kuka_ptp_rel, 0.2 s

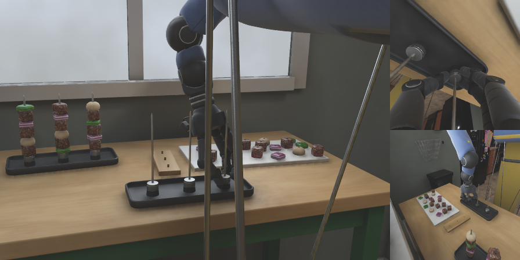R joints 87 10 -138 89 -56 15 -132, 616 -104 39, -33 -18 -93, 50 -87 0, 21, tips 0 -23 177, 15 20 179, -15 20 178. Torso joints 944. Camera -246 346 414, 89 -38 -26, -39 -92 2

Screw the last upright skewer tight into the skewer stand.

PTP_REL {A1 -3.34, A2 5.25, A3 7.29, A4 -0.79, A5 -3.91, A6 -1.34, A7 6.04}
GRIP(16.9)
SET_thumb({thumb_x 0.0, thumb_y -3.3, thumb_z 0.1})
SET_index({index_x 0.0, index_y 2.5, index_z 0.3})
SET_middle({middle_x 0.0, middle_y -2.7, middle_z 0.1})
SET_torso({t1 -2.2})
